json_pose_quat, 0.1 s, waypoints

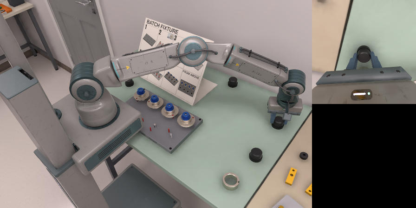R 539 -520 29, 12 8 -99, -50 87 1, 38. Base. Camera -252 -729 850, 47 56 -68, 68 -72 -12
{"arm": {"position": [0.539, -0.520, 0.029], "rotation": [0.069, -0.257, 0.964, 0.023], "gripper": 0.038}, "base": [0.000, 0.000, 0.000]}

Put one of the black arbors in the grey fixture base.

{"arm": {"position": [0.524, -0.507, 0.106], "rotation": [0.070, -0.256, 0.964, 0.023], "gripper": 0.028}, "base": [0.001, 0.000, -0.001]}
